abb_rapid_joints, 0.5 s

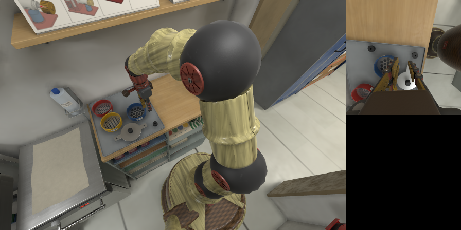R joints -10 0 24 105 -1 51 91, 504 77 138, 0 -1 -100, -99 -16 0, 30. Torso joints 178. Base. Camera 37 160 775, 47 -24 -85, -46 -89 0
MoveAbsJ [-9.6,-0.3,23.8,104.9,-1.1,51.4,91.2], vmax, fine, tool0;
g_MoveTo 29.6;
Set_torso [178.0];
Set_base [0.0,0.0,0.0];

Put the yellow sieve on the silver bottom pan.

MoveAbsJ [-23.0,5.7,23.5,98.8,0.2,51.6,104.3], vmax, fine, tool0;
